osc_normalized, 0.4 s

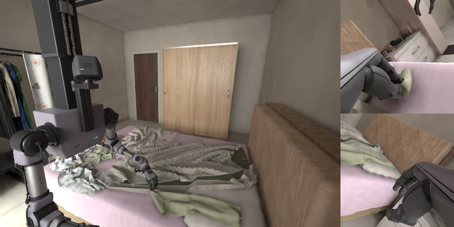R 526 -160 627, 34 34 -88, 62 62 48, 39, tips 15 20 124, 23 74 125, 5 74 125, -13 74 122, -34 75 109. L 356 252 562, 37 -23 -90, -76 48 -43, 0, tips 12 -41 124, 21 -50 125, 5 -50 125, -11 -47 122, -28 -48 109. Base. Camera 817 -512 1380, -37 89 -25, 92 39 1

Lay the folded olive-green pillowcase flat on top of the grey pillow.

[0.000, 0.000, 0.000, 0.000, 0.000, 0.000, 0.17, 0.000, 0.000, 0.000, 0.000, 0.000, 0.000, 0.000, 0.000, 0.000, 0.000, 0.000, 0.000, 0.000, 0.000, 0.000, -0.031, -0.013, -0.139, 0.040, 0.078, 0.114, 1.00, 0.000, 0.000, 0.000, 0.000, 0.000, 0.000, 0.000, 0.000, 0.000, 0.000, 0.000, 0.000, 0.000, 0.000, 0.000, 0.000, 0.000, 0.000]
